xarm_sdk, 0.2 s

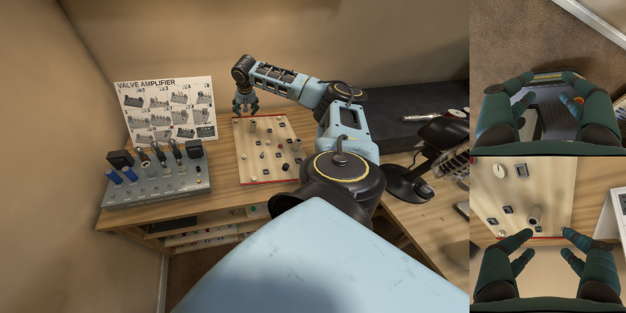R 495 -554 979, 17 -32 -93, 74 67 -9, 43, tips 18 -30 131, 19 30 131, -19 29 131, -19 -30 131. L 51 316 418, -10 0 -99, 98 -17 -10, 40, tips 19 28 131, 19 -28 131, -19 -28 131, -19 27 131. Base. Head -47 50. Camera 104 -58 1399, 44 -47 -77, -73 -68 0
right.set_servo_cartesian([494.8, -553.7, 978.5, -174.3, 20.2, 134.1])
right.set_gripper_position(326)
right.move_thumb(18.3, -29.5, 131.1)
right.move_index(18.6, 29.5, 130.8)
right.move_middle(-18.6, 29.4, 130.7)
right.move_ring(-18.6, -29.7, 130.8)
left.set_servo_cartesian([50.7, 315.7, 418.0, -174.3, 0.9, 80.1])
left.set_gripper_position(306)
left.move_thumb(18.6, 28.1, 131.3)
left.move_index(18.6, -28.3, 131.3)
left.move_middle(-18.6, -27.6, 131.4)
left.move_ring(-18.6, 27.5, 131.4)
base.move(0.0, 0.0, 0.0)
head.move(-47.1, 50.1)

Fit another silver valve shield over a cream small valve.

right.set_servo_cartesian([485.1, -603.5, 959.5, -178.4, 23.3, 122.1])
right.set_gripper_position(325)
right.move_thumb(18.3, -29.1, 131.1)
right.move_index(18.6, 29.2, 131.6)
right.move_middle(-18.6, 29.7, 130.7)
right.move_ring(-18.6, -30.0, 130.8)
left.set_servo_cartesian([50.8, 315.8, 418.0, -174.3, 1.0, 80.1])
left.set_gripper_position(305)
left.move_thumb(18.6, 28.2, 131.3)
left.move_index(18.6, -27.9, 131.6)
left.move_middle(-18.6, -28.1, 131.6)
left.move_ring(-18.6, 28.0, 131.7)
base.move(-0.2, -0.1, 0.0)
